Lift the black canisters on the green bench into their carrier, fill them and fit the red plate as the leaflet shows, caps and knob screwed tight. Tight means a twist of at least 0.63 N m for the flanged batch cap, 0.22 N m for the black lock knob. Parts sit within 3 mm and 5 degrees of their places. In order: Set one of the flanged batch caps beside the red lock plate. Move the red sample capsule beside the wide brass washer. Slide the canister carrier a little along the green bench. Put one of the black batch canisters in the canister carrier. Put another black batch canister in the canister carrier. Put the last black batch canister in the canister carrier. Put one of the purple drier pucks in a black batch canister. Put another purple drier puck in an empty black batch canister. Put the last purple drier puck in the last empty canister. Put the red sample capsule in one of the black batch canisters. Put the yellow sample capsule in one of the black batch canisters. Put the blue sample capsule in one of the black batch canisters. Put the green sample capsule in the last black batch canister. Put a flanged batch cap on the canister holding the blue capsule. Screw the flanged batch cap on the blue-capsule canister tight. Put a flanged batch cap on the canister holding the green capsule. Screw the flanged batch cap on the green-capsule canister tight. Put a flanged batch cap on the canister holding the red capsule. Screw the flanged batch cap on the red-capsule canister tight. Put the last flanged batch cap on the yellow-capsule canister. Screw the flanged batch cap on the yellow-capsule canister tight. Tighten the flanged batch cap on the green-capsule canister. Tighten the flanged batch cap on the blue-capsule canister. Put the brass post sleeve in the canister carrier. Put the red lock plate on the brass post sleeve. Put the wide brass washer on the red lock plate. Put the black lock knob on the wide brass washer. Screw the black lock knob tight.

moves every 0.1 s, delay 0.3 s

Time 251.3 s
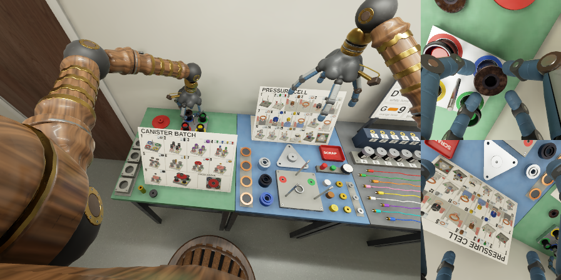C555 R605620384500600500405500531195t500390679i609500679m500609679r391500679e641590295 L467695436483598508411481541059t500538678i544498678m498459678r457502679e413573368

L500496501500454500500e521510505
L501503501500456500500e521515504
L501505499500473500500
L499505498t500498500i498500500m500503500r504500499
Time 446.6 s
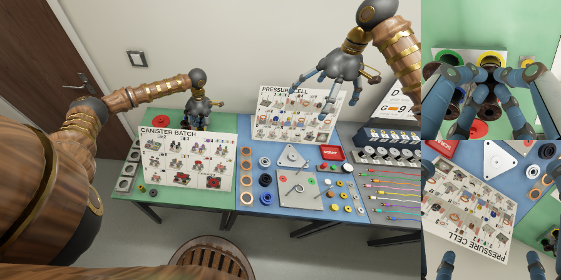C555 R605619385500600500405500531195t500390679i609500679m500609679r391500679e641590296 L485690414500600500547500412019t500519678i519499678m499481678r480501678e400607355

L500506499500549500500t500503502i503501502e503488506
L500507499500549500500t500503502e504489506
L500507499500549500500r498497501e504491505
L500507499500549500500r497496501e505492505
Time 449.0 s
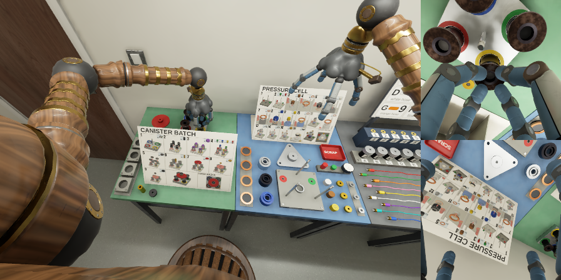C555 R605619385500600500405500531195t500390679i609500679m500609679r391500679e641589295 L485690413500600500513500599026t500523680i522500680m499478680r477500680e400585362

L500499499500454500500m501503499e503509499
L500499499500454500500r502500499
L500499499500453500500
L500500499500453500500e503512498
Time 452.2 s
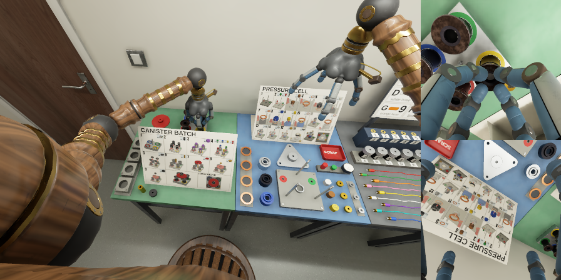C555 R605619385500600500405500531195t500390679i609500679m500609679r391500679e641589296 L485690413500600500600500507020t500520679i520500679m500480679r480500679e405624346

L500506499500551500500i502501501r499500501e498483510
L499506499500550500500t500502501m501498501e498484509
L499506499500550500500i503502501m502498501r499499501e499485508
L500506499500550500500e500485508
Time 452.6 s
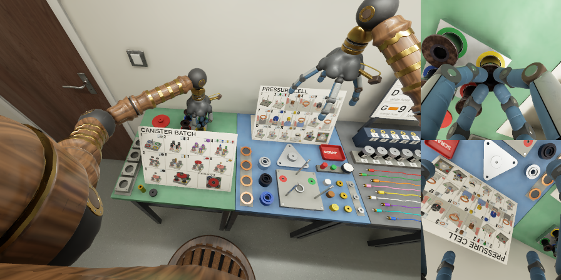C555 R605619385500600500405500531195t500390679i609500679m500609679r391500679e641589296 L486691414500600500583500444019t500519678i519499678m499481678r480500678e402616351

L500506499500549500500e500485508
L500506499500549500500t500503502m502497502e501486508
L500506499500549500500i503501502r498498502e502487507
L500506499500549500500m503497502e502488506
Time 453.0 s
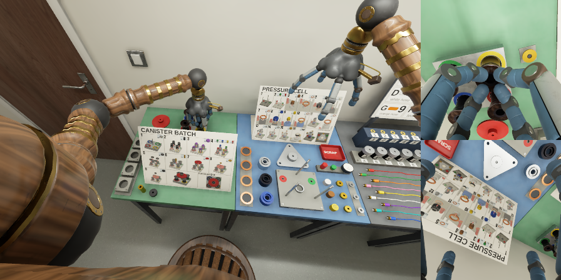C555 R605619385500600500405500531195t500390679i609500679m500609679r391500679e641589296 L486691414500600500523500403019t500519678i519500678m499481678r481501678e400609354

L500506499500550500500t500503502m503496502e502488506
L500507499500550500500t500503502r497498502e503489506
L500507499500549500500i503500502e503490505
L500507499500549499500t500503502e503491505
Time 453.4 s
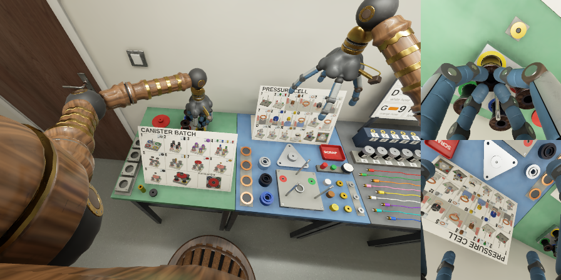C555 R605619385500600500405500531195t500390679i609500679m500609679r391500679e641589296 L485690414500600500451500413019t500520679i520501679m500481679r481501679e399602357

L500507499500549499500i504499501m501496501r496497501e504492505
L500507499500549500500m500496501e505492505
L501507499500550500500e506493505
L501507499500550499500t500504502i503499502r496499502e504493504
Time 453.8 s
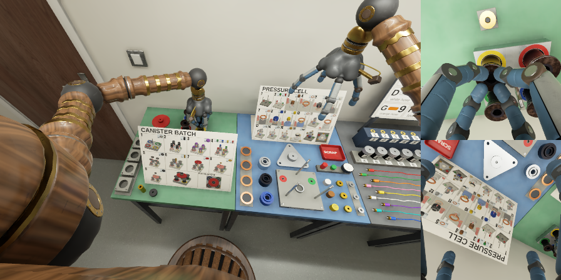C555 R605619385500600500405500531195t500390679i609500679m500609679r391500679e641589296 L485690414500600500405500469020t500520679i520501679m501480679r481501679e399596359

L501507499500549499500m499496502e503493503
L501507499500549499500i502498502e504495503
L501507499500549499500m499497502e504495503
L501507498500548499500m499497502r496500502
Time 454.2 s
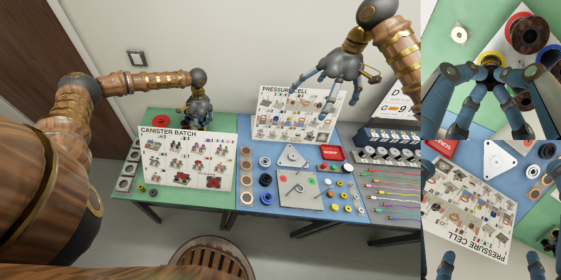C555 R605619385500600500405500531195t500390679i609500679m500609679r391500679e641589296 L485690414499600500409499542021t500520679i521501679m501479679r480499679e400590361

L501507498500547499500e507493505
L501507498500547500500e508489506
L501506498500547500500m499498501e506492504
L501504498500547499500t500504501i502500501e505496503
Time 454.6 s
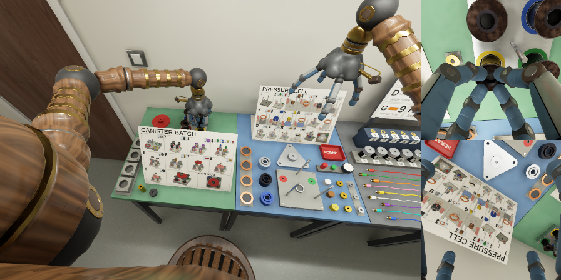C555 R605619385500600500405500531195t500390679i609500679m500609679r391500679e641589296 L485690414500600500460500592021t500520679i521500679m500479679r480499679e401586363

L501503498499538499500r497500501e502503500
L501500498500504499500t500504501i501501501e498525494
L500498498500471500500i501502501r497500501e497530492
L499498498500456500500t500501500i500501500m500501500r499500500
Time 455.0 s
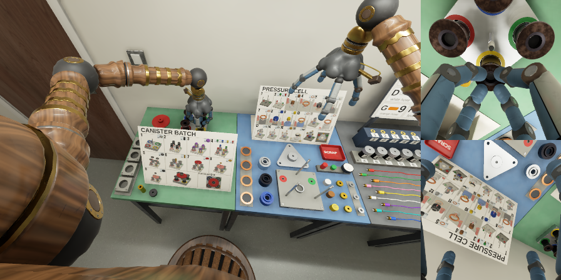C555 R605619385500600500405500531195t500390679i609500679m500609679r391500679e641589296 L485690414499600500527500596023t500521679i521498679m500479679r479500679e402582363

L500498498500453500500t500498499i499501499r502500499
L500499498500452500500t500497499i498500499m500502499e503511498
L500500498500452500500t500497499
L500499499500453500500
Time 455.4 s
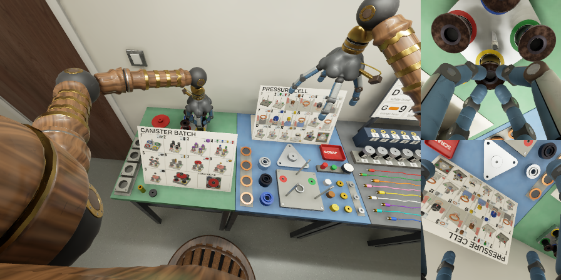C555 R605619385500600500405500531195t500390679i609500679m500609679r391500679e641589295 L485690413500600500484500599026t500524680i522500680m500478680r477500680e399592359

L500500499500453500500t500499500e504512498
L500499499500452500500
L500499499500452500500
L500500499500452501500e506513498
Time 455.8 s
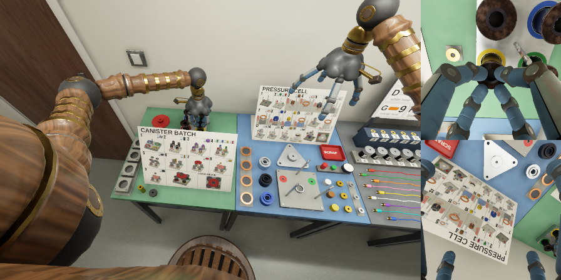C555 R605619385500600500405500531195t500390679i609500679m500609679r391500679e641589295 L485690413500600499422501562022t500521679i520500679m500479679r479500679e399597358

L500500498500453501500
L500499499500453500500e505513497
L500500499501452500500
L500499499501452500500
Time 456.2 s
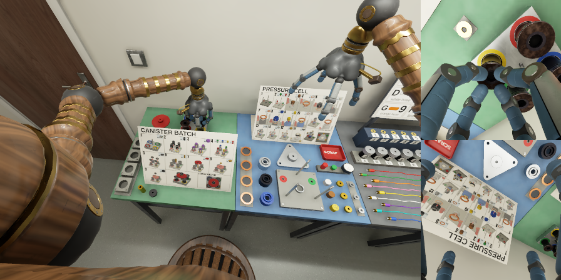C555 R605619385500600500405500531195t500390679i609500679m500609679r391500679e641589295 L485690413500600500400500492021t500520679i520500679m500480679r479500679e399603356

L500499498500452500500e507515496
L500499499500453500500
L500500499500453500500e508515496
L500500498500452500500
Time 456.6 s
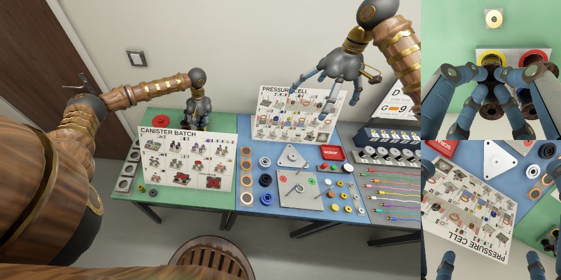C555 R605619385500600500405500531195t500390679i609500679m500609679r391500679e641589295 L485690413501600500432500427021t500520679i520500679m500480679r479500679e399609353

L500499499500458500500
L500500499500477500500
hold
L500499499
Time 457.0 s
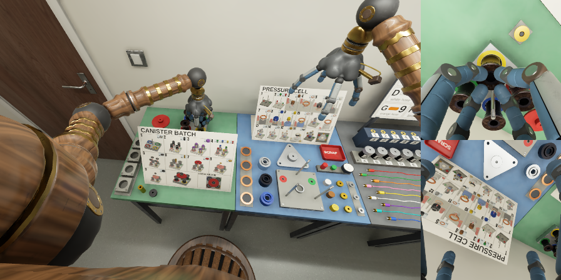C555 R605619385500600500405500531195t500390679i609500679m500609679r391500679e641589295 L485690413500600500498500400021t500520679i520500679m500480679r479500679e401617349

hold
L500499499501494500500e503498503
L500499499500474500500
L500499499500457500500
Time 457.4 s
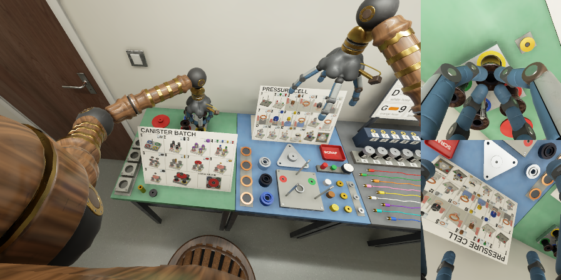C555 R605619385500600500405500531195t500390679i609500679m500609679r391500679e641589295 L485690413500600500510500401021t500520679i520500679m500480679r479500679e402618349

L500500498500451500500e511517494
L500500498500450500500
L500499499500450501500e513517494
L500500498500450501500
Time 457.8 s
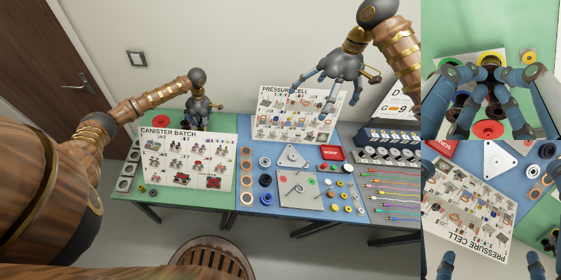C555 R605619385500600500405500531195t500390679i609500679m500609679r391500679e641589295 L485690413500600500562500421021t500520679i520500679m500480679r479500679e404623347

L500502499501449500500e515518492
L501504499501453500500
L500505498500488501500
L500506498500529501500r501501500e496489508
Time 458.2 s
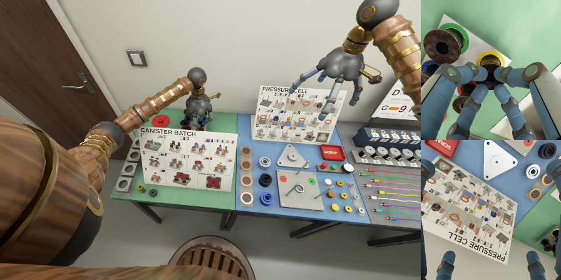C555 R605619385500600500405500531195t500390679i609500679m500609679r391500679e641589295 L485690413500600500599500489021t500520679i520500679m500480679r479500679e409632342

L500506498500548500500e490482512
L499506499500551500500m501499501e491481512
L499506499500552500500i502501501e493481511
L500506499500552500500m502499501e494482511
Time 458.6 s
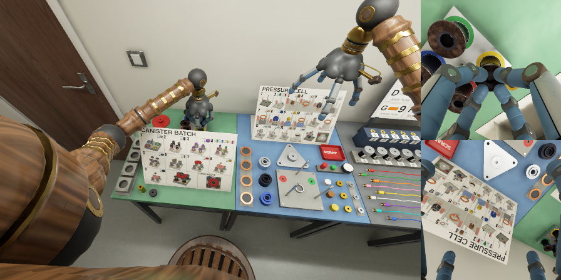C555 R605619385500600500405500531195t500390679i609500679m500609679r391500679e641589296 L485691414500600500595500468020t500519678i519499678m499480678r480500678e407630344

L500506499500551500500t500502501i502502501r499500501e495482511
L499506499500551500500i503502501e496482510
L499506499500551500500m502498501r499499501e497483509
L499506499500551500500e498484509
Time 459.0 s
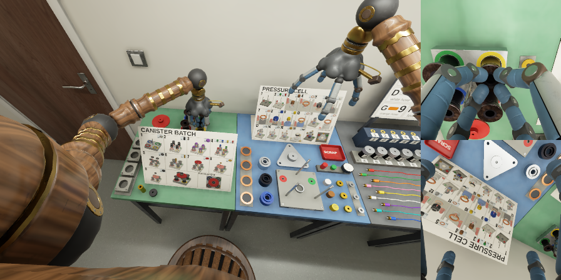C555 R605619385500600500405500531195t500390679i609500679m500609679r391500679e641589296 L486691414500600501545501411019t500519678i519499678m499481678r481501678e403621349

L499506499500550500500t500503502r498498502e499484509
L499506499500549500500i503501502m502497502e500485508
L500506499500549500500e501486508
L500506499500549500500t500503502m501496502r497497502e501487507
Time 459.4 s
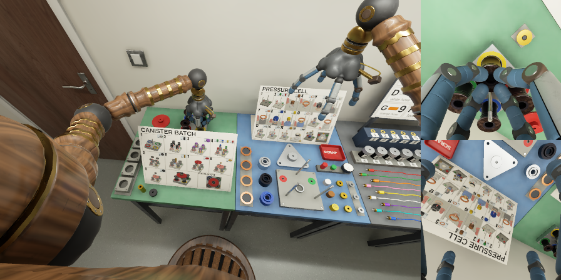C555 R605619385500600500405500531195t500390679i609500679m500609679r391500679e641589296 L485691414500600500471500404019t500519678i520500678m500481678r481501678e401613352

L500507499500549499500e501487507
L500507499500550499500i504499502r496497502e502487507
L500507499500550500500e503489506
L500507499500549500500e503490506
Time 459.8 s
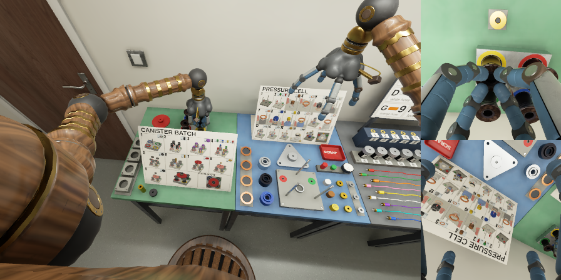C555 R605619385500600500405500531195t500390679i609500679m500609679r391500679e641589296 L485691414500600500414500449020t500520679i520501679m501481679r481501679e400605356

L501507499500549499500m500496502r495498502e502490505
L501507499500549499500i504498502m499495502e503491505
L501507499500549499500e505492505
L501507499500550500500e505492505
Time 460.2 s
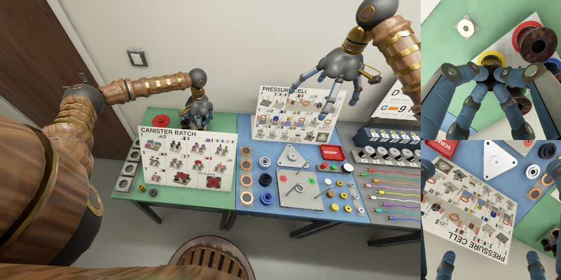C555 R605619385500600500405500531195t500390679i609500679m500609679r391500679e641589296 L485691414500600500402500520020t500520679i520501679m501481679r481500679e399599358

L501507498500550500500t500503502m499496502r495499502e505492505
L500507498500549499500e504493504
L500507498500549499500m499496501r495499501e503494503
L500507498500549500500r495499501e505494504
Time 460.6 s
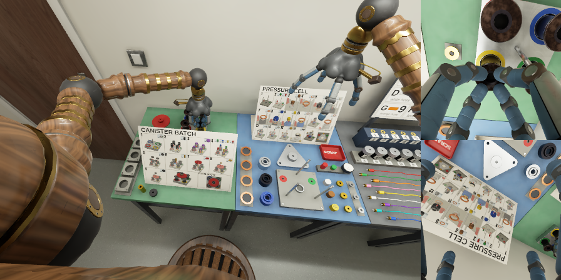C555 R605619385500600500405500531195t500390679i609500679m500609679r391500679e641589296 L485691414499600500442500581020t500520679i521500679m501480679r481500679e400593360

L501505498499549500500m498496501e506494504
L501503498499548500500t500504502r496500502e505495503
L501501497500520499500e501514497
L500498497500480499500t500505501i502501501m500499501r498501501
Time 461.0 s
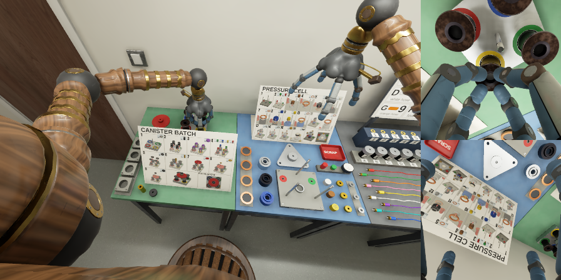C555 R605619385500600500405500531195t500390679i609500679m500609679r391500679e641589296 L485691414499600500512500599021t500519679i521499679m500478679r478499679e401589362

L499498498500458499500i501501500m501502500r499501501
L499499499500453500500t500500499i499501499m501503499r502501499
L500499498500453500500t500497499i498500499m501503499r503501499
L500499498500452500500i498500499r503500499e504513497
